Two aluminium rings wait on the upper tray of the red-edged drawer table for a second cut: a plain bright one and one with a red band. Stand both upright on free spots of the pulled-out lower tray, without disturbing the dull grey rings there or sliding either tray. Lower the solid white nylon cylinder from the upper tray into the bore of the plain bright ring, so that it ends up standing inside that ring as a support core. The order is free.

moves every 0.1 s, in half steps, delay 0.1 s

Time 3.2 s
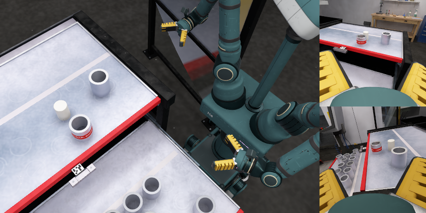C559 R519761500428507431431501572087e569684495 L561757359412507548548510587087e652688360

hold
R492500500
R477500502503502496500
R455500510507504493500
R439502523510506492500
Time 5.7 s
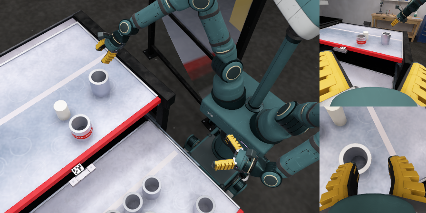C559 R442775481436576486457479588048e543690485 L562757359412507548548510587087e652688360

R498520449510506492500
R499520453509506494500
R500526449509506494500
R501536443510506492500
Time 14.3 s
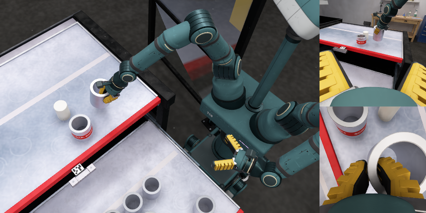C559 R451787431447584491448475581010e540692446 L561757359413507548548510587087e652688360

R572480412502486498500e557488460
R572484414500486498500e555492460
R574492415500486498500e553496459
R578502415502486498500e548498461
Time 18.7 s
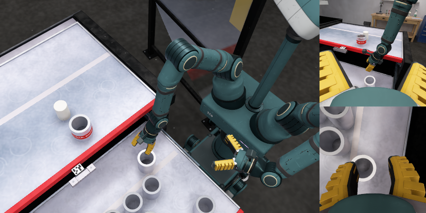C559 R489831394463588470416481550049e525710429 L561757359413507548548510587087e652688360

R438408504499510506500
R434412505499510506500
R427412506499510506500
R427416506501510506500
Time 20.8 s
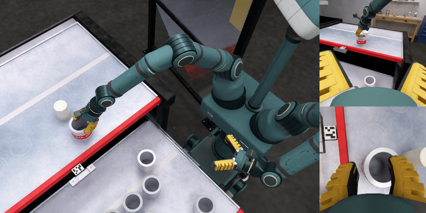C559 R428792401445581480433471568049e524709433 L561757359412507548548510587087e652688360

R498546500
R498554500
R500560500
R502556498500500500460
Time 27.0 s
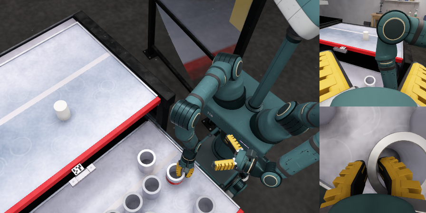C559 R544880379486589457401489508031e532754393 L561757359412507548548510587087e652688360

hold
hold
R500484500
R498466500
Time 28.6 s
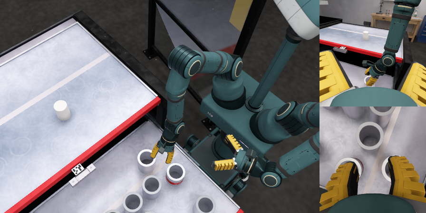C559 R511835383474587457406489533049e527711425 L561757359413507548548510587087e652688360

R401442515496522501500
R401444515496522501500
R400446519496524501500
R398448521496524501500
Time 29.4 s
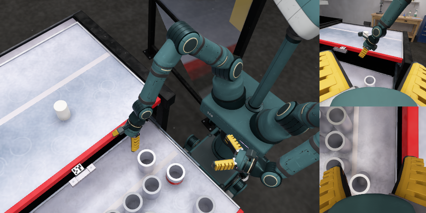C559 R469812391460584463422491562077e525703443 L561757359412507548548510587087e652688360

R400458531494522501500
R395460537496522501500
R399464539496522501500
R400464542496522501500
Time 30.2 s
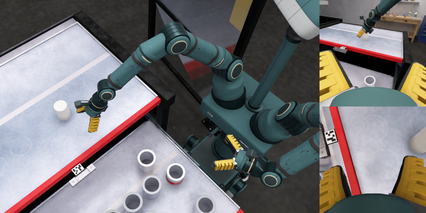C559 R427796408449581472447495584077e518709447 L562757359412507548548510587087e652688360

R405480559496518501500
R404484563498518502500
R417496559498516502500
R431506552498514502500
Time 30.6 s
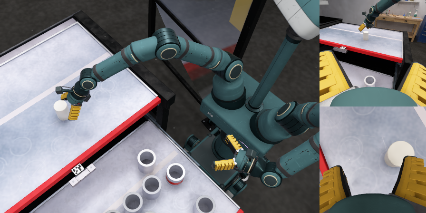C559 R407792421445580477458498591077e510719448 L562757359412507548548510587087e652688360

R452514539498510502500
R471516525498506502500
R488512510
R497504504500502502500
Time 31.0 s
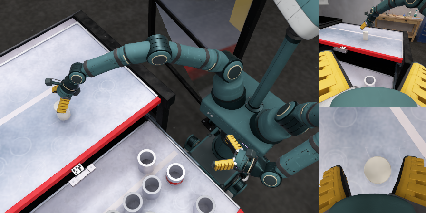C559 R396794429443580480465499594077e504729450 L561757359412507548548510587087e652688360

R500500500
hold
R500502500
R498512502
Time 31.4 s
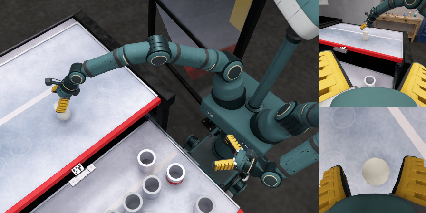C559 R396794430442579480466499594077e503729450 L561757359412507548548510587087e652688360

R498522502
R498534502
R498540502
R500534502
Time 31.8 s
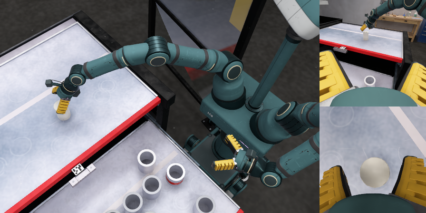C559 R395799430442579480466499594077e502731450 L561757359412507548548510587087e652688360

R500522500500500500460
R500512500500500500460
R500508500500500500460
hold
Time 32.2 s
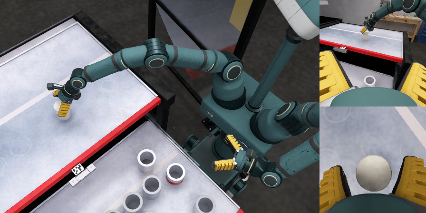C559 R395804430443579480466499594077e501734450 L562757359412507548548510587087e652688360

R500500500500500500460
R500500500500500500490
R500500500500500500490
R500500500500500500490
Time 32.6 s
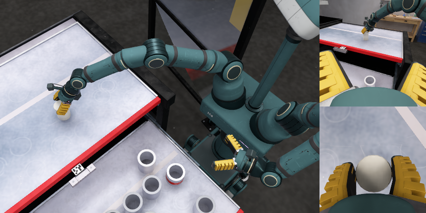C559 R395804430442579480466499594055e501734450 L561757359412507548548510587087e652688360

R500498500
R500490500
R500478500
R500462500
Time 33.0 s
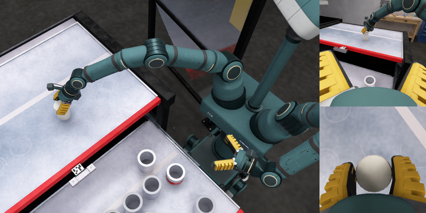C559 R395804430443580480466499594055e501734450 L561757359412507548548510587087e652688360

R500454500
R500458500
R500470500
R502484500
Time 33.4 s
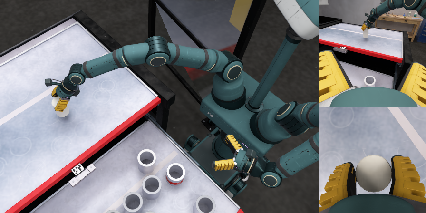C559 R395796430443580480466499594055e503730450 L561757359412507548548510587087e652688360

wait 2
R500498500
R502498498
R513494494
R531490490500498500500
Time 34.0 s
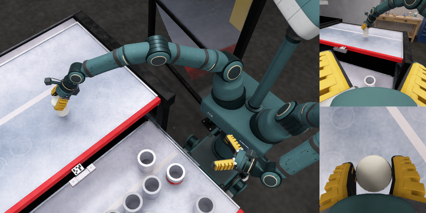C559 R395794430443579480466499594055e503729450 L561757359412507548548510587087e652688360

R554482484500494500500
R572478477500492500500
R589476471500492498500
R601476465500492498500
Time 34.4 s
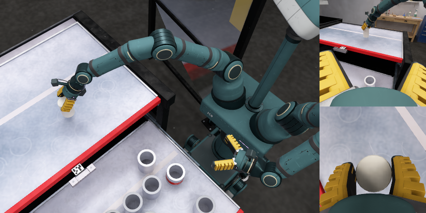C559 R405792427443579478463499593055e509719450 L561757359413507548548510587087e652688360

R605478463500490498500
R607482464500488498500
R607486466500488500500
R607490464500488500500
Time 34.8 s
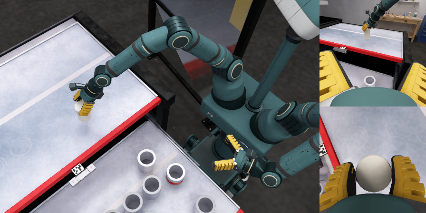C559 R426787419445579475457499590055e522704451 L561757359413507548548510587087e652688360

R609496464500488498500
R605502463500488498500
R607510462500488498500
R605516465500488500500
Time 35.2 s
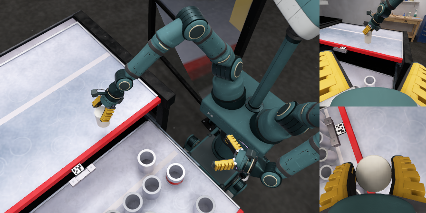C559 R449787411447579470449499586055e534694453 L561757359413507548548510587087e652688360

R605526465500488500500
R600534467500488500500
R592548467500488498500
R587558470500488498500e482510499
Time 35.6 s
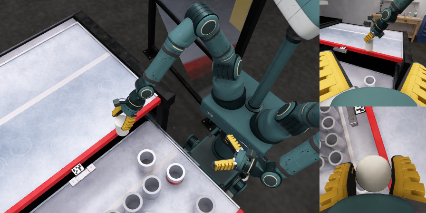C559 R470792404450579466442498581055e541690452 L562757359413507548548510587087e652688360

R581572473500486498500e465522493
R569582479500488500500
R559592481500488500500
R548600483500488500500e429562468
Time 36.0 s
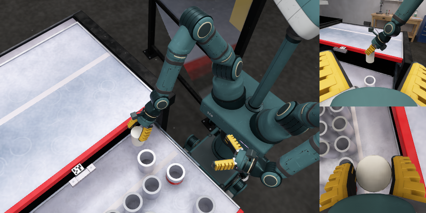C559 R486806398453579461435498576055e535694450 L562757359412507548548510587087e652688360

R535604488500488498500e421576468
R525606495500490498500e418586474
R517596495498492500500
R511582498498494500500
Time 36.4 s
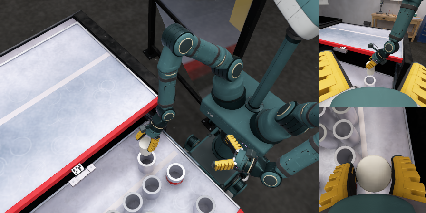C559 R494828395456580458429498571055e519709443 L561757359412507548548510587087e652688360

R504558499500494500500
R502538502
R500520502
R500506500
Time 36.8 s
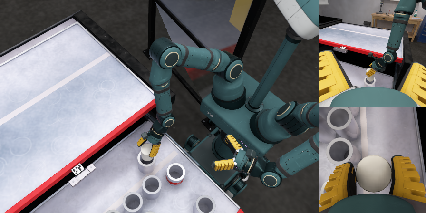C559 R496841394458579456427499568055e510722440 L561757359412507548548510587087e652688360

hold
hold
R502506500497500504500
R502512500497500507500
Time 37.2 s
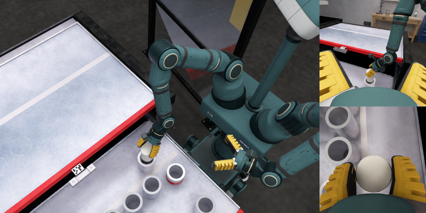C559 R496842394458579456427499568055e510723439 L561757359412507548548510587087e652688360

R502520502497500507500
R500524502497500506500
R500530500
R500534500e478542506
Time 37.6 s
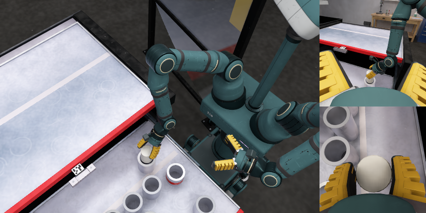C559 R496847395454576454427497568055e507728438 L561757359412507548548510587087e652688360

R500548500e475554503
R500558502e476562495
R502558500
R502548500
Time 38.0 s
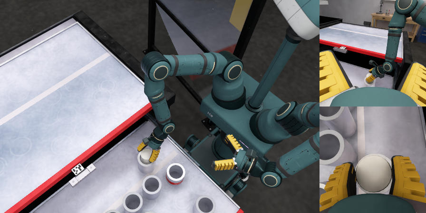C559 R496858394454576454427497568055e503739438 L561757359412507548548510587087e652688360

R502536500
R502526502
R500512500
hold
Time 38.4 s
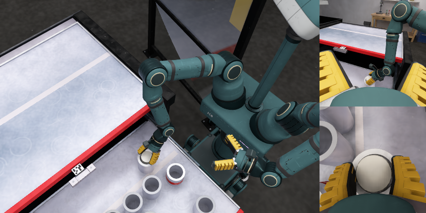C559 R496865394454576454427497568055e500747436 L561757359412507548548510587087e652688360

R500498500
hold
R500500500500500500522
hold
hold
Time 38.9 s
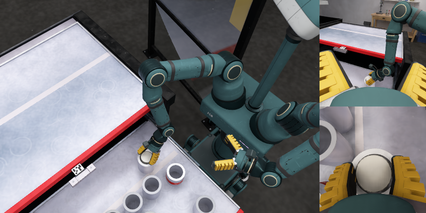C559 R496865394454576454427497568056e500748436 L561757359412507548548510587087e652688360

hold
R500498502
R500486502
R500470500
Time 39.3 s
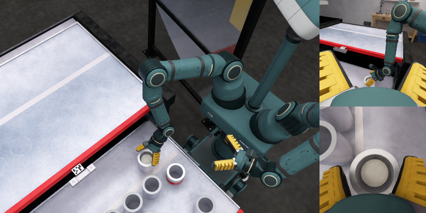C559 R496865395454576454427497568077e500748436 L561757359412507548548510587087e652688360

R500448498
R500432500e520432510
R500426500
R500428498
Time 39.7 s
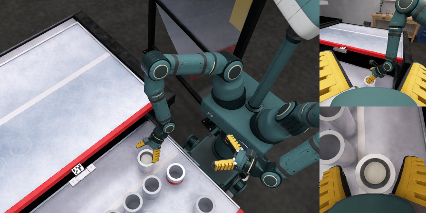C559 R496853395454576454427497568077e503738438 L561757359413507548548510587087e652688360

R500446500
R500462500
R500480500
hold
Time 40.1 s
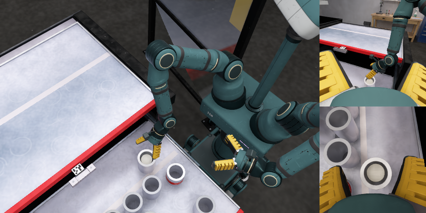C559 R496843395454576454427497568077e507726442 L562757359412507548548510587087e652688360

hold
hold
hold
hold
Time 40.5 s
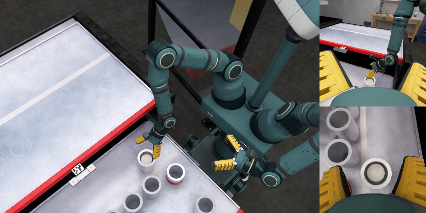C559 R496843394454576454427497568077e507725442 L561757359412507548548510587087e652688360

hold
hold
hold
hold
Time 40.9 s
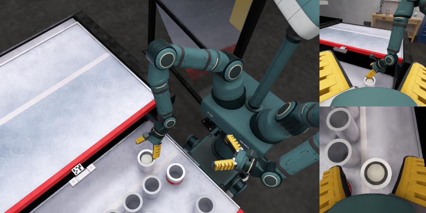C559 R496843394454576454427497568077e507725442 L561757359412507548548510587087e652688360

hold
hold
hold
hold
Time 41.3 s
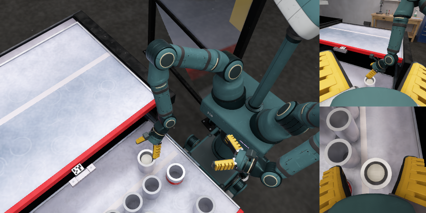C559 R496843394454576454427497568077e507725442 L561757359412507548548510587087e652688360

hold
hold
hold
hold
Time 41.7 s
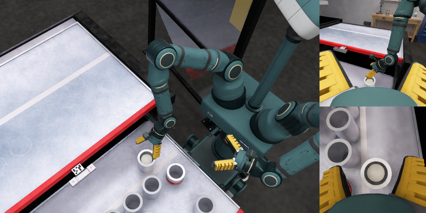C559 R496843394454576454427497568077e507725442 L561757359412507548548510587087e652688360

done
